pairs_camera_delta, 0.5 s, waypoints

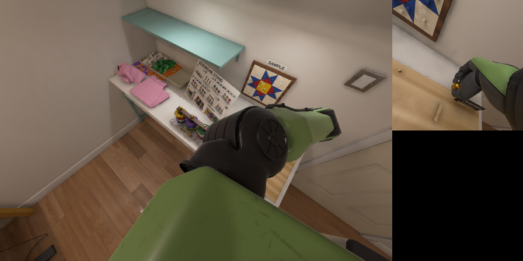R 575 8 845, 0 51 86, 69 -62 37, 14, tips 15 33 124, 24 61 125, 6 61 125, -10 44 55. Base. Head -58 60. Camera 1588, 0 -50 -87

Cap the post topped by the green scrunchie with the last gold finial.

position x=-1 y=-11 z=-19 rotation rx=+0.2 ry=+0.0 rz=-0.1 grip=-14 thumb thumb_x=+1 thumb_y=+13 thumb_z=-4 index index_x=-1 index_y=-6 index_z=-2 middle middle_x=+0 middle_y=-7 middle_z=-3 ring ring_x=+0 ring_y=+0 ring_z=+0 | base forward=+0 left=+0 turn_left=+0.0
